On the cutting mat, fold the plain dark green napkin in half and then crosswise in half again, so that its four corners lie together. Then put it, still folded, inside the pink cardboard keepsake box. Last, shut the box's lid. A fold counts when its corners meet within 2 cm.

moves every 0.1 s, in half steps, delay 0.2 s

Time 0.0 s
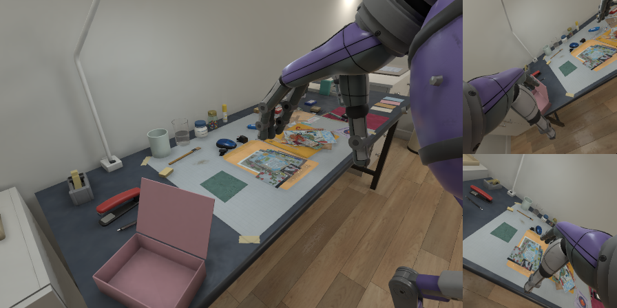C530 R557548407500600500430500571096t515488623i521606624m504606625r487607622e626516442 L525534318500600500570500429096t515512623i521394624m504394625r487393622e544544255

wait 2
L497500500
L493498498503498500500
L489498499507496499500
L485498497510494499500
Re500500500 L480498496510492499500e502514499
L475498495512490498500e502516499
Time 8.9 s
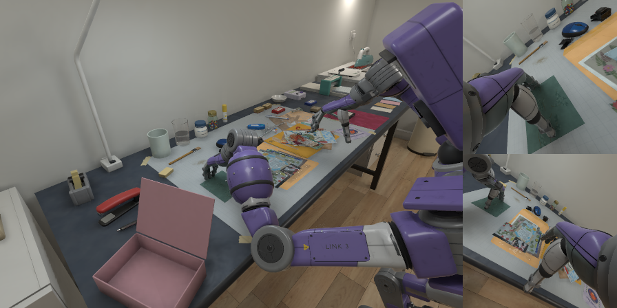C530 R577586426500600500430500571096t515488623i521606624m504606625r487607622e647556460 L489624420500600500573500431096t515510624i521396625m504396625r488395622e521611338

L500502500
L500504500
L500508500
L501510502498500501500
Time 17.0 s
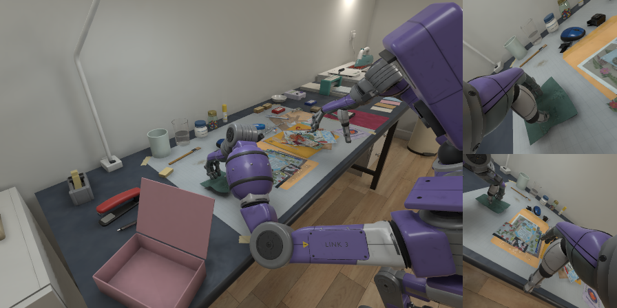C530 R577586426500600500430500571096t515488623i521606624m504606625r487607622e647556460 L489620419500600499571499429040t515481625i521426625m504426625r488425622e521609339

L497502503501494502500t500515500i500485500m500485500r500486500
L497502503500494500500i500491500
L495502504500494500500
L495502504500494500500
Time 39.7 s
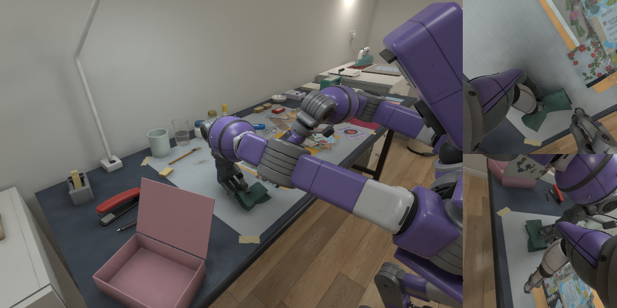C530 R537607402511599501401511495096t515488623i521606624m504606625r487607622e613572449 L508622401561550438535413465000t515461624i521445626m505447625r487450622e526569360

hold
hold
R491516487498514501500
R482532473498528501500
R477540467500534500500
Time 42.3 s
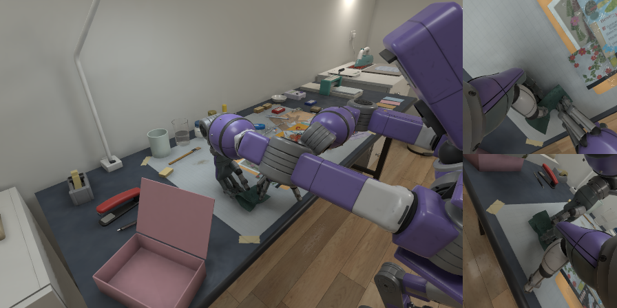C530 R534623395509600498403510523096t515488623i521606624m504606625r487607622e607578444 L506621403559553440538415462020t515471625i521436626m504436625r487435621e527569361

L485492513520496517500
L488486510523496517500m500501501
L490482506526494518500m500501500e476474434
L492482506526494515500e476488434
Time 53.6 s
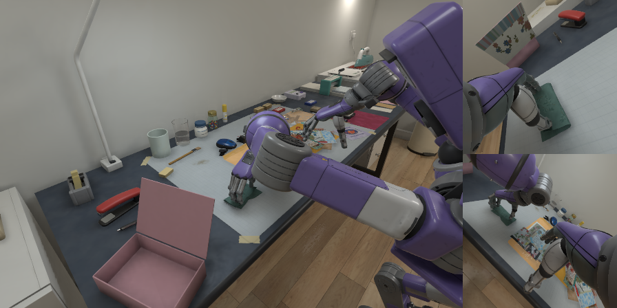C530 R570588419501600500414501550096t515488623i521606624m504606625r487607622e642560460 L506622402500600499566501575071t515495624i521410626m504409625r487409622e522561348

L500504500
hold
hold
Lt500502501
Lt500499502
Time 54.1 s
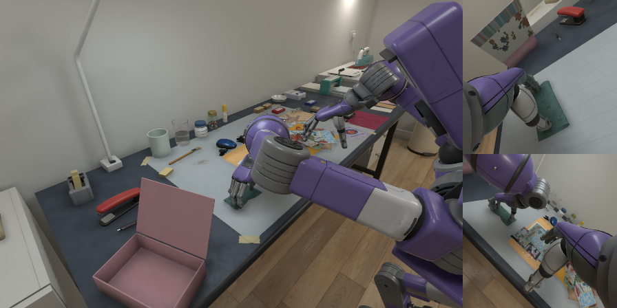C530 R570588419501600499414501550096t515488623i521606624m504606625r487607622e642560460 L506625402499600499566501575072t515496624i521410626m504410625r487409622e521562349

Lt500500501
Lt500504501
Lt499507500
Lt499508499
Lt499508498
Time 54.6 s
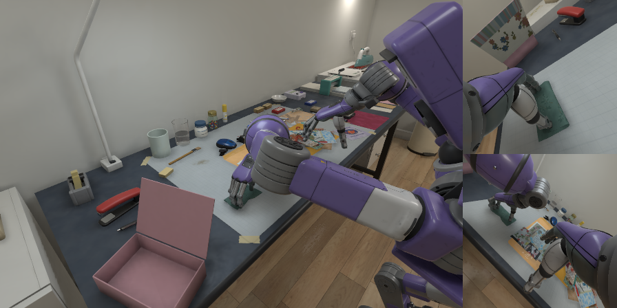C530 R570588419501600499414501550096t515488623i521606624m504606625r487607622e642560460 L506625402500600499566501575072t514496626i521410626m504410625r487409622e521562348

hold
hold
hold
hold
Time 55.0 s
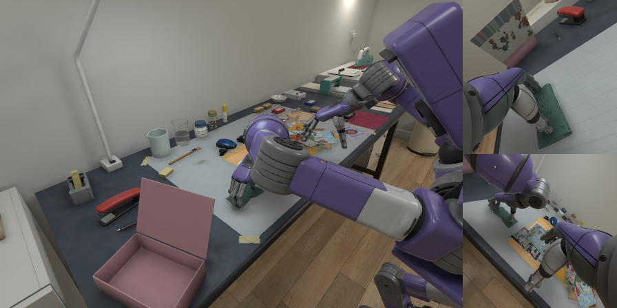C530 R570588419501600499414501550096t515488623i521606624m504606625r487607622e642560460 L506625402500600499566501575081t513505625i521410626m504410625r487409622e521563348

L500496500t502495500
L501492502t502490500
L505492506t502496501i500502500m500502500r500506500
L509496511500502500500t501494501i500506500m500505500r500508500
L509500511t501492501i500509500m500507500r500508500
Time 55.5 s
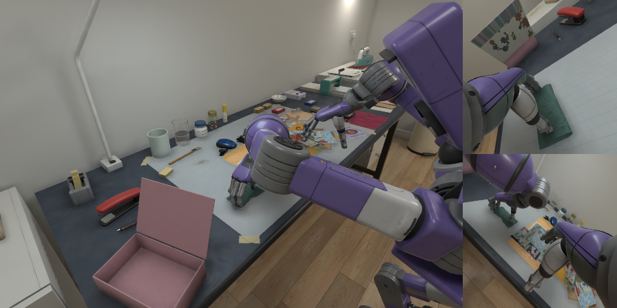C530 R570589419501600499414501550096t515488623i521606624m504606625r487607622e642560460 L506624402500600499566501575077t514502625i521410626m504410625r487409622e522562348

L506502508
L504504505t500493500i500505500m500504500r500503500
L501506502i500503500m500503500r500504500
L500508500t500500499m500503500r500505500
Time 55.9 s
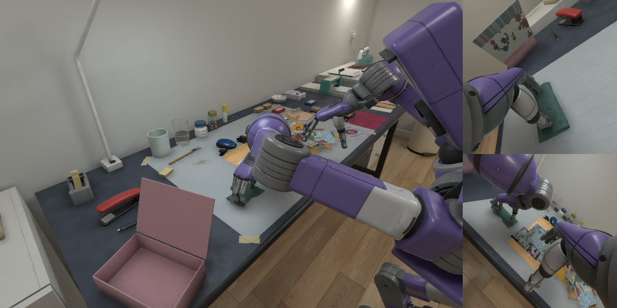C530 R570588419501600499414501550096t515488623i521606624m504606625r487607622e642560460 L507624404500600499567501575061t516493626i521418626m504416625r487417622e522562350

L500508500t500502499m500503500r500505500
Lr500504500
Lt500501500i500502500m500504500r500505500
Li500503500
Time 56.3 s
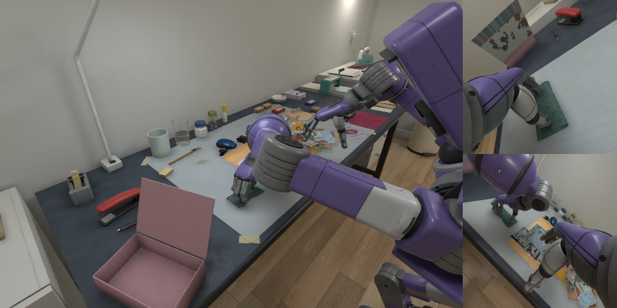C530 R570588419501600499414501550096t515488623i521606624m504606625r487607622e642560460 L507625404500600499567501575056t515491625i521421626m504419625r487422622e522563350

Lr500503500
Lm500502500r500502500
Lm500502500r500502500
L500502500
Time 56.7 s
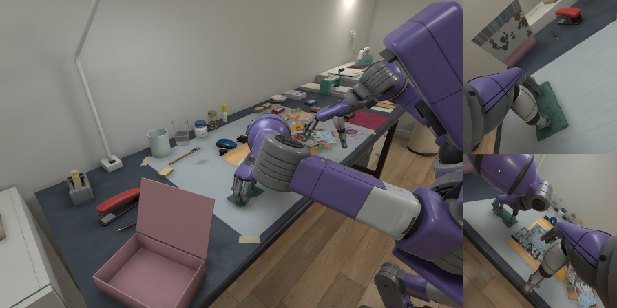C530 R570588419501600499414501550096t515488623i521606624m504606625r487607622e642560460 L507625404500600499567501575054t515491625i521423626m504422625r487427622e522563350

L500494500
L498490501500502500500
L498490507
L496496508502504499500t500500499i500491500m500490500r500486500
Lt500505499i500486500m500486500r500482500
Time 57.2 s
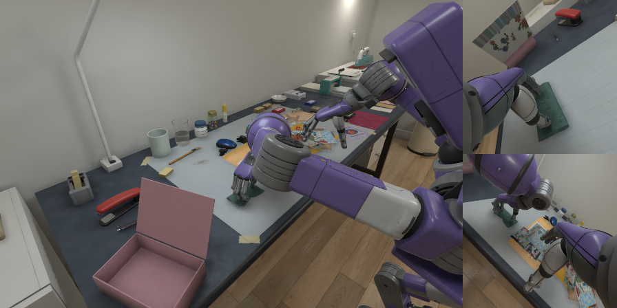C530 R570588419501600499414501550096t515488623i521606624m504606625r487607622e642560460 L507624404500600499567501574053t515492625i521424626m504424625r487429622e522562350

L498500501500500500500m500487500r500483500
Lt500504500
hold
hold
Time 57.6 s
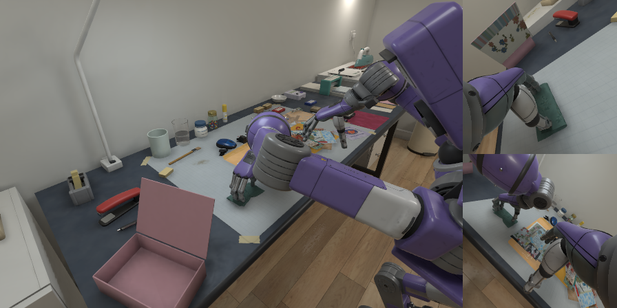C530 R570588419501600499414501550096t515488623i521606624m504606625r487607622e642560460 L507623405500600500568500573070t515496624i521411626m504411625r487411622e523562351

hold
L500506500
L500510500
L500512500
L500510500
hold
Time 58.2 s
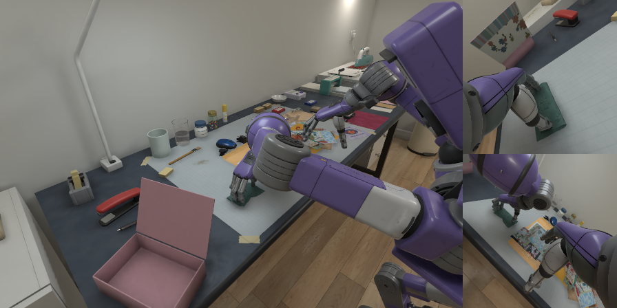C530 R570588419501600499414501550096t515488623i521606624m504606625r487607622e642560460 L507624405500600500568500573072t515497624i521410626m504410625r487410622e523563351

hold
Lt501494500i500506500m500506500r500505500
hold
hold
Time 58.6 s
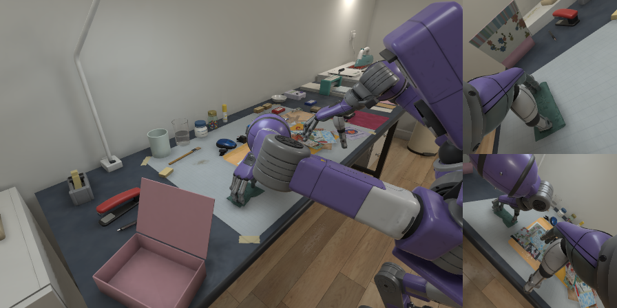C530 R570588419501600499414501550096t515488623i521606624m504606625r487607622e642560460 L507625405500600500568501573072t515497624i521410626m504410625r487410622e523563351

hold
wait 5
Lt501492500i500508500m500507500r500507500
hold
hold
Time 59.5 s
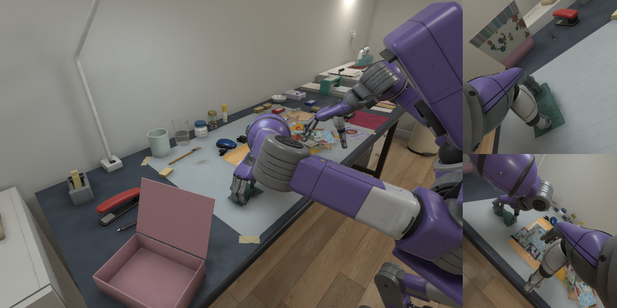C530 R570588419501600499414501550096t515488623i521606624m504606625r487607622e642560460 L507625405500600500568500573062t516492624i521415626m504415625r487415622e522563351

hold
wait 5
Lt501490501i500510500m500509501r500509500
hold
Lt501491500
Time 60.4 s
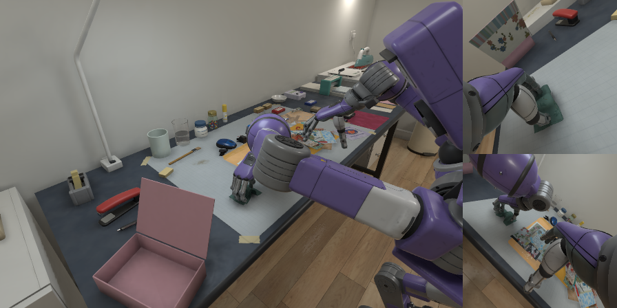C530 R570588419501600499414501550096t515488623i521606624m504606625r487607622e642560460 L507625405500600500568500573049t516486624i521421626m504422625r487422622e522563351

L499506498
hold
hold
hold
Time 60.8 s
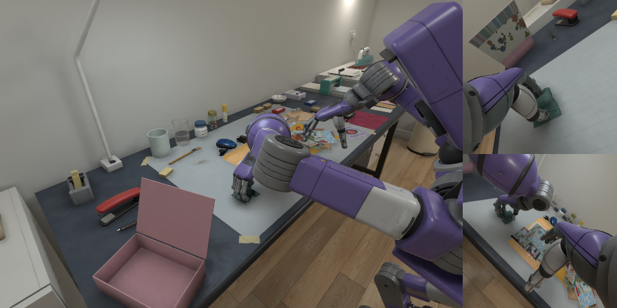C530 R570588419501600499414501550096t515488623i521606624m504606625r487607622e642560460 L507625405500600500568500573031t517477625i521430626m504431625r487430622e522563351

hold
hold
Lt501491500i500509500m500508500r500508500
hold
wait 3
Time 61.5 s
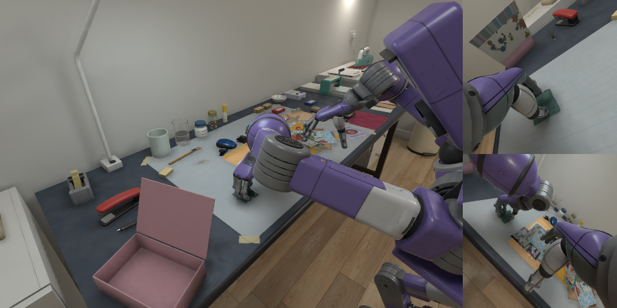C530 R571588419501600499414501550096t515488623i521606624m504606625r487607622e642560460 L507625405500600500568500573017t518470625i521438626m504438625r487437622e522563351

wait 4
L500498500
L502488499
Re499500498 L502484499e504484499
L500484500
L501484502
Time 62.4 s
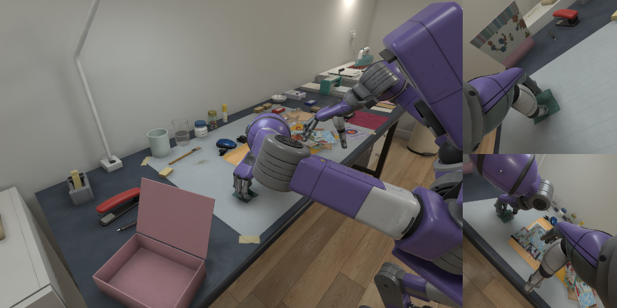C530 R570589419501600499414501550096t515488623i521606624m504606625r487607622e642560460 L507624405500600500568500573014t518468625i521439626m504439625r487438622e522563351

L501484502
L500492500
L500498500
L500500500
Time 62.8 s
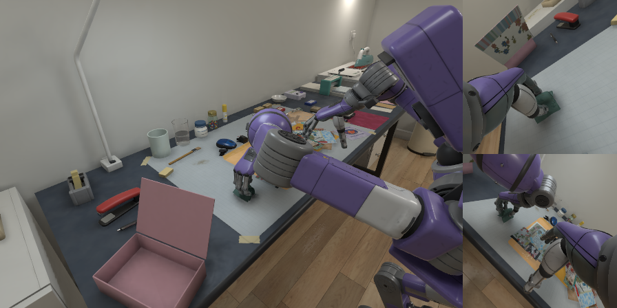C530 R570588419501600499414501550096t515488623i521606624m504606625r487607622e642560460 L507621405500600500568500573014t518468625i521440626m504439625r487438622e523560351

hold
Lt500495500i500505500m500505500r500505500
hold
hold
hold
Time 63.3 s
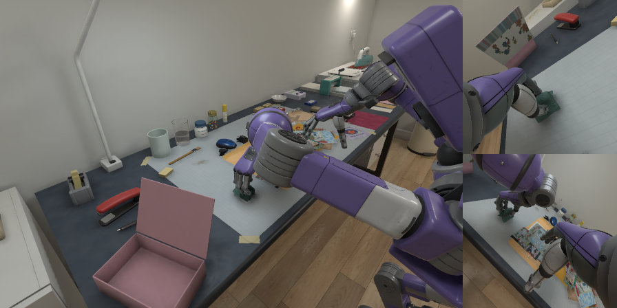C530 R570588419501600499414501550096t515488623i521606624m504606625r487607622e642560460 L507620405500600500568500573012t518467625i521440626m504440626r487439622e523560351

hold
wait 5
L500492500
L500482500502500499500
L500470500503508500500
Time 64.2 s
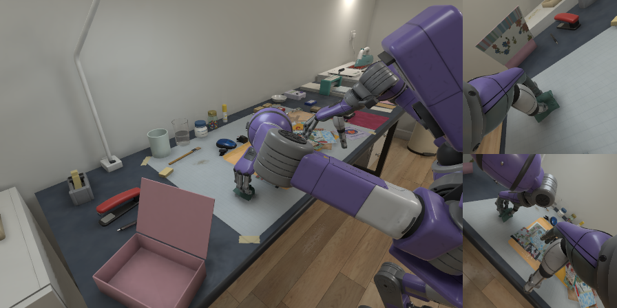C530 R570588419501600499414501550096t515488623i521606624m504606625r487607622e642560460 L507620405500600500568500573005t518464625i521444626m504444625r487443622e523560351

L499466498500516500500
L500476500500514500500
hold
L500500500
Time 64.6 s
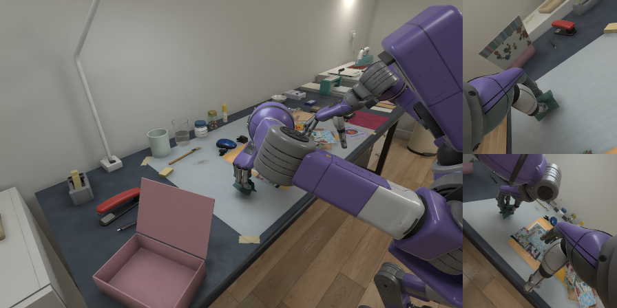C530 R570588419501600499414501550096t515488623i521606624m504606625r487607622e642560460 L507614405500600500573500568005t518464625i521444626m504444625r487443622e523557349

hold
L500498500500502500500
L502496496505512493500
L502496490511522485500
L502494487516528481500
